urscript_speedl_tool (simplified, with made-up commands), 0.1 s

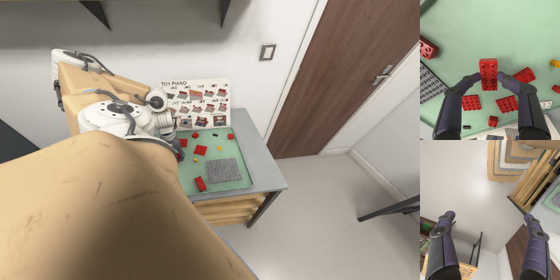R 334 194 -108, 0 100 0, -53 0 84, 126, tips 0 -74 146, 0 74 147. L -167 548 411, 2 100 0, -94 2 35, 26, tips 0 20 147, 0 -23 148. Base. Head 58 46. Camera 614, 0 72 70, 100 0 0

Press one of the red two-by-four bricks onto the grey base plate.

right: speedl(in_tool([0.000, 0.000, 0.000, 0.00, 0.00, 0.00]), a=5)
right: rq_move(0)
right: set_thumb([0.000, 0.000, 0.000])
right: set_index([0.000, 0.000, 0.000])
left: speedl(in_tool([-0.103, -0.207, 0.020, 0.03, 0.02, 1.12]), a=5)
left: rq_move(234)
left: set_thumb([0.000, 0.000, 0.000])
left: set_index([0.000, 0.000, 0.000])
set_base([0.000, 0.000, 0.00])
set_head([0.00, 0.00])
